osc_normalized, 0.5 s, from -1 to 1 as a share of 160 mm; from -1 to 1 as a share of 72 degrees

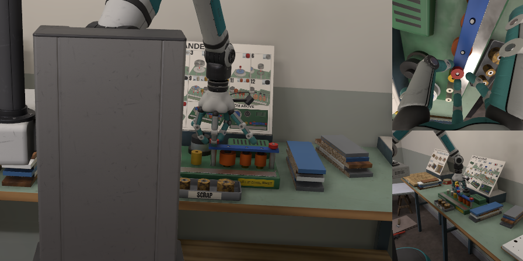R 480 -293 82, 0 0 -100, -68 73 0, 36, tips 0 -26 146, 113 -37 129, 16 21 146, -15 21 146, -113 -37 129. Base. Camera -1178 -19 646, 94 -12 -31, -11 -99 5

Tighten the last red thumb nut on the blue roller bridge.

[0.001, 0.000, 0.003, 0.001, -0.009, 0.002, 0.65, 0.000, 0.030, -0.001, 0.000, 0.000, 0.000, -0.010, -0.017, 0.000, 0.019, -0.018, 0.000, 0.000, 0.000, 0.000, 0.000, 0.000, 0.000]
